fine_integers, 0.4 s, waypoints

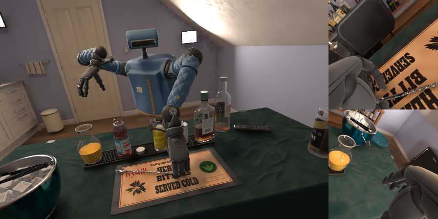R 562 1 1018, 0 0 -100, 100 0 0, 96, tips 17 -13 122, 29 106 124, 6 107 125, -18 107 121. L 639 563 776, -3 1 -100, -71 -70 1, 9, tips 17 -28 108, 26 -64 109, 6 -44 75, -13 -40 67. Camera 1030 834 1218, -74 -57 -37, -58 81 -9
56246,126,101795,22209,22219,-42,9600,1683,-1260,12197,2906,10595,12350,560,10687,12460,-1797,10678,12109,63859,56316,77648,-28960,12139,504,899,1708,-2835,10756,2552,-6399,10865,560,-4368,7504,-1312,-4038,6661

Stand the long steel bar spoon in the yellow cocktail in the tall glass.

56241,137,101790,22212,22220,-48,9600,1683,-1259,12197,2905,10594,12351,560,10686,12460,-1797,10676,12109,63846,56327,76408,-29003,12111,493,921,1675,-2815,10697,2512,-6417,10871,560,-4374,7525,-1315,-4054,6672
